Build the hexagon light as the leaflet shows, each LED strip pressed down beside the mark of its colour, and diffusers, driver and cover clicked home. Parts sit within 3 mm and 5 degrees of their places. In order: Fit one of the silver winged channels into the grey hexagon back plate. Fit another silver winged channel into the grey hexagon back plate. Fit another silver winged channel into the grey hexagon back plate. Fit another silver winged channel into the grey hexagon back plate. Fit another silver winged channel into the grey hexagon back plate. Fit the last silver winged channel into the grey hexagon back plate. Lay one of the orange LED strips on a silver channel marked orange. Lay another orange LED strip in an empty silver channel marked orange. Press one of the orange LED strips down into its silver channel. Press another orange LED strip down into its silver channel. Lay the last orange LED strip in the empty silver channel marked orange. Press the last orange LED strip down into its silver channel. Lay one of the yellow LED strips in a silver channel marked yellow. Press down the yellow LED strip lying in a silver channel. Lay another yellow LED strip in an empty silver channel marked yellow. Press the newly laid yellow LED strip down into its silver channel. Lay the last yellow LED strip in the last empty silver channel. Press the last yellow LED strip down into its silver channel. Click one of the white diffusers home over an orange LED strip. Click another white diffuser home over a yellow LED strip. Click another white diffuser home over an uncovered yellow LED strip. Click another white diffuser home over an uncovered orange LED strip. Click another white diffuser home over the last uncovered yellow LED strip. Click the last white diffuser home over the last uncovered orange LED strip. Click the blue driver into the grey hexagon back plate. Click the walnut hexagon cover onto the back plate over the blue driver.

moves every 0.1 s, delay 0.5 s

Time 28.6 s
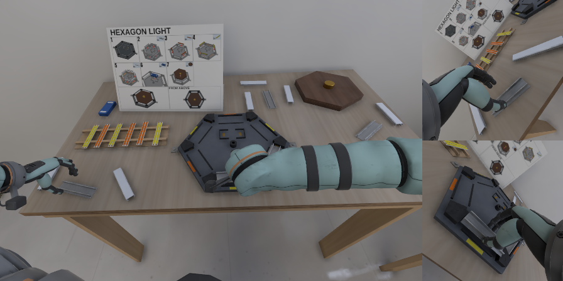C548 R512613321504600504501496600021t511523604i518555605m503556605e582552279 L396611319501600505474505404041t513488605i518434605m504433605e395606233 E523541

R500501499
R501502499
R501498499
hold
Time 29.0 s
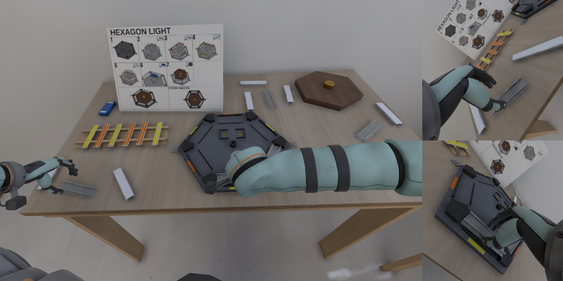C548 R512614321504600504501496600021t512523605i518556606m503556605e582553279 L396611319501600505474505404041t513488605i518434605m504433605e395606233 E523541

hold
hold
hold
hold
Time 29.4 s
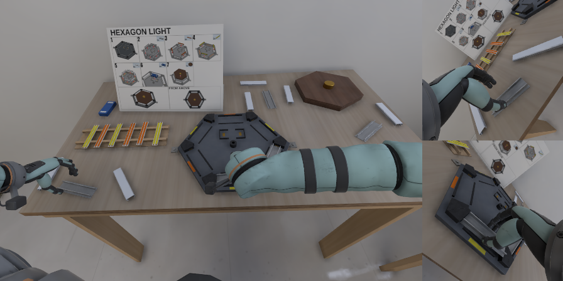C548 R512615322504600504501496600020t512523605i518555606m503556605e581553279 L396611319501600505474505404041t513488605i518434605m504433605e395606233 E523541

hold
hold
R500498498500501500500
R499498498
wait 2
R501499498500500501500
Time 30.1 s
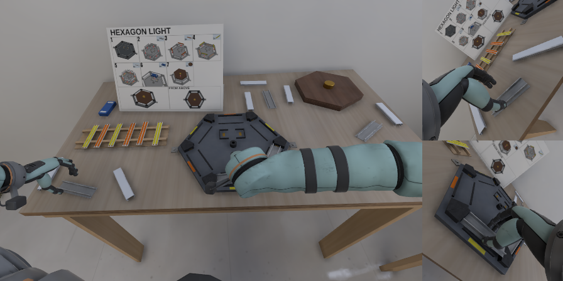C548 R512615321504600504501496600020t512523605i518556606m503556605e582553279 L396611319501600505474505404041t513488605i518434605m504433605e395606233 E523541

R501499498500500502500
R501499499500500503500
R501500499500500503500
R501500498500500503500
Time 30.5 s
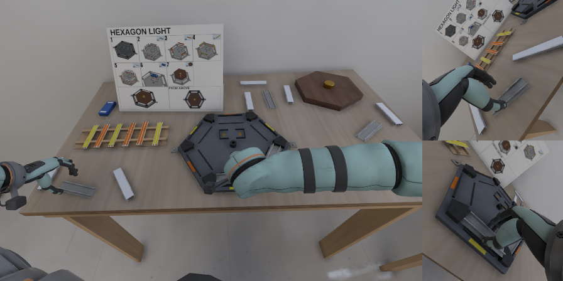C548 R512615321504600503502497600021t512523605i518556606m503556605e581553279 L396611319501600505474505404041t513488605i518434605m504433605e395606233 E523541

R501500498500500503500
R501499499500500503500
hold
hold
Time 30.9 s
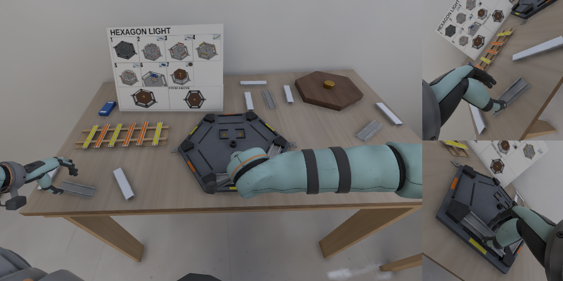C548 R512615321500600503502497600021t512523605i518556606m503556605e582554278 L396611319501600505474505404041t513488605i518434605m504433605e395606233 E523541

hold
Rt501504499i500498499m500498499
Rt500501500i500499500m500499500
Rt500499500i500501500m500501500
